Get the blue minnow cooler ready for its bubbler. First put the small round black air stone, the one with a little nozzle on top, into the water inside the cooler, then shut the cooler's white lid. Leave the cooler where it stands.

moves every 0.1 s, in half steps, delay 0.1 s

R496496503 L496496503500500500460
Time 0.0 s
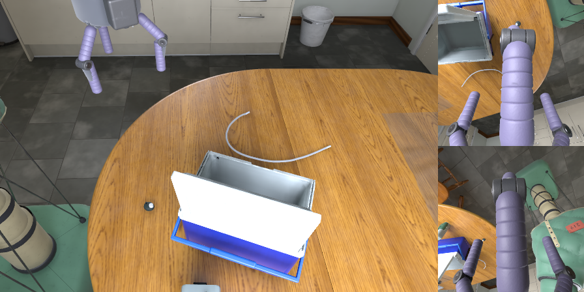C549 R345569263500600500400500493102e287476320 L466571352500600500400500493102e397464380

L496504503500498500460
L495518504500492500460
L495546506500484500500
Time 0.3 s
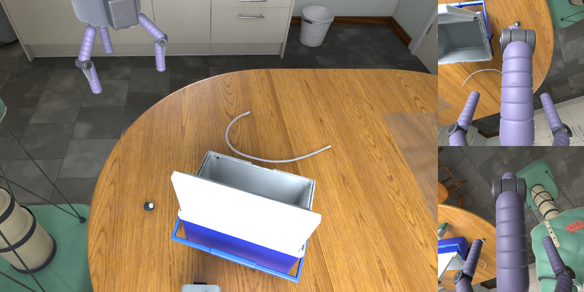C549 R345569263500600500400500493102e287476320 L466572352500600500400500493102e397464380

R499498502 L493578510497474501465
L490606511497464501500
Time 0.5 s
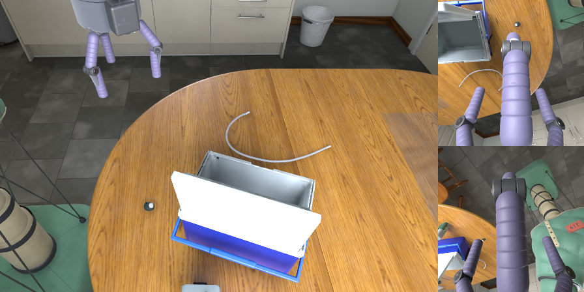C549 R345569263500600500400500493102e287476320 L466575352500600500401500489078e398465379

L487624511497458501500
L486632513497456501500
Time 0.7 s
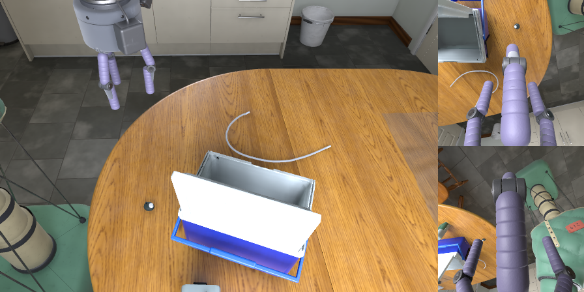C549 R345569263500600500400500493102e287476320 L465583353499600499402499480059e402467378

R496496503 L486636515497454501500
L486636513497454501500
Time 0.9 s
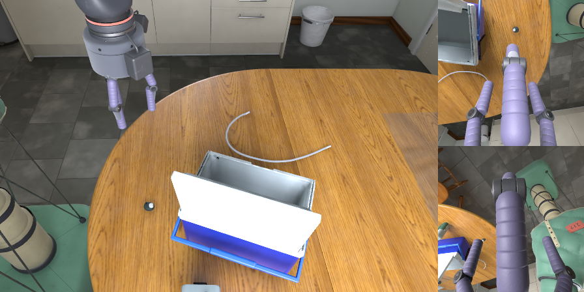C549 R345570263500600500400500493102e287476320 L464595353498600499406498467059e408471376

L486636513495454502500
L487636511493454501500
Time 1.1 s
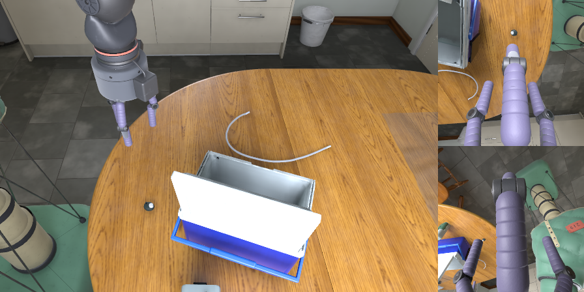C549 R345569263500600500400500493102e287476320 L463607355498600498411497454059e415477375

L486636513493454501500
L486636513496454500500
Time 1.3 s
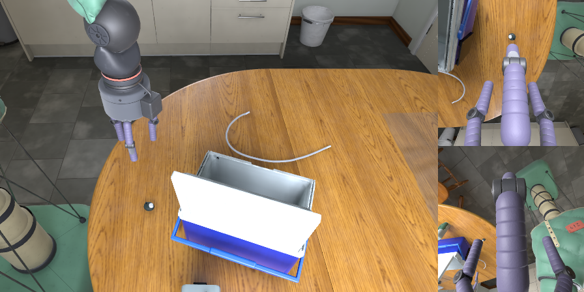C549 R345569263500600500400500493102e287476320 L462623356497600495420495440059e425487373

L486636513497454501500
L488636514499454502500
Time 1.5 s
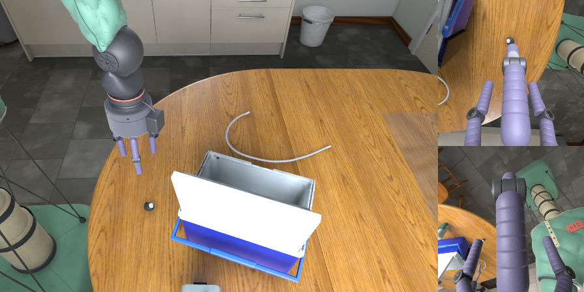C549 R345569263500600500400500493102e287476320 L461635357498600493429494429059e431496373

L488636514500454500500
L488632514500454500500
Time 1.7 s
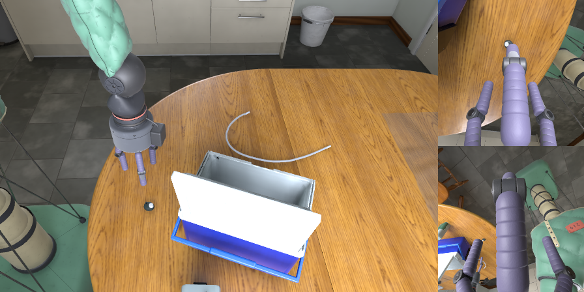C549 R345569263500600500400500493102e286476320 L460647357497600493440493420059e437505372

L487624511500458500500
L490602511501464498500
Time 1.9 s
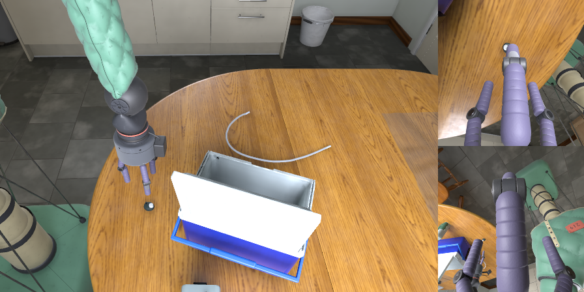C549 R345569263500600500400500493102e286476320 L460659358498600493451493413059e441515372

L493574510501474498500
L496542507501486498500
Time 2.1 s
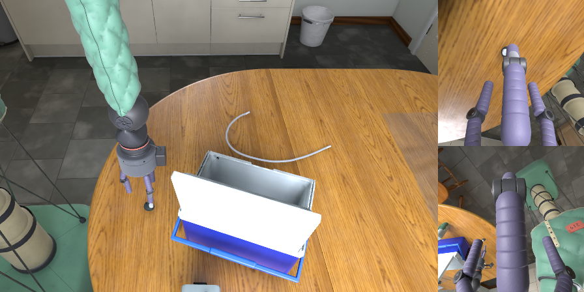C549 R345569263500600500400500493102e286476320 L459668359499600493461493408059e444522371

hold
L496502503500498500500
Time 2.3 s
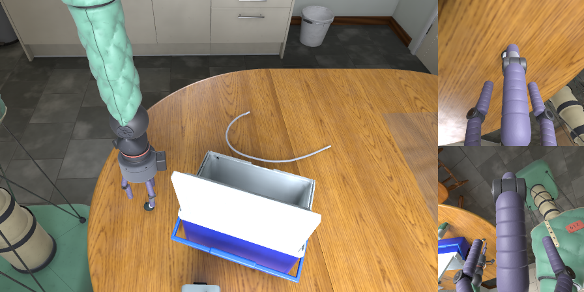C549 R345569263500600500400500493102e286476320 L459671359499600493464493407059e444524371

hold
hold
